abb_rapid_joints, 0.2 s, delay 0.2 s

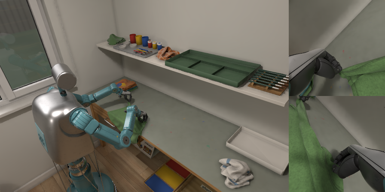R joints 40 22 -36 96 17 -77 31, 574 -161 815, 0 0 -100, 100 9 1, 2, tips 17 44 119, 21 58 122, 4 63 123. L joints 53 11 -32 74 15 -69 24, 667 137 853, 8 -2 -100, -99 8 -8, 0, tips 13 -49 121, 22 -50 123, 5 -56 124. Torso joints 275. Base. Camera -226 -1199 1875, 54 66 -52, 74 -67 -9
T_ROB_R: MoveAbsJ [40.4,21.9,-35.6,96.0,17.3,-76.7,31.2], vmax, fine, tool0;
T_ROB_R: g_MoveTo 1.9;
T_ROB_R: Set_thumb [16.8,43.6,118.8];
T_ROB_R: Set_index [20.9,58.1,122.5];
T_ROB_R: Set_middle [4.0,62.9,122.8];
T_ROB_L: MoveAbsJ [53.4,10.6,-32.2,73.7,14.8,-69.4,24.0], vmax, fine, tool0;
T_ROB_L: g_MoveTo 0.0;
T_ROB_L: Set_thumb [13.4,-49.2,120.9];
T_ROB_L: Set_index [21.8,-50.1,123.3];
T_ROB_L: Set_middle [5.3,-55.8,124.3];
Set_torso [274.7];
Set_base [0.0,0.0,0.0];

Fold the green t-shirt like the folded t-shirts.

T_ROB_R: MoveAbsJ [40.2,21.8,-35.7,95.5,17.3,-76.5,31.2], vmax, fine, tool0;
T_ROB_R: g_MoveTo 3.3;
T_ROB_R: Set_thumb [15.4,39.1,122.5];
T_ROB_R: Set_index [20.4,57.4,124.2];
T_ROB_R: Set_middle [3.9,59.8,124.4];
T_ROB_L: MoveAbsJ [53.4,10.6,-32.2,73.5,14.8,-69.3,23.9], vmax, fine, tool0;
T_ROB_L: Set_thumb [20.0,-78.2,102.4];
T_ROB_L: Set_index [19.1,-31.2,112.2];
T_ROB_L: Set_middle [5.2,-43.2,117.9];
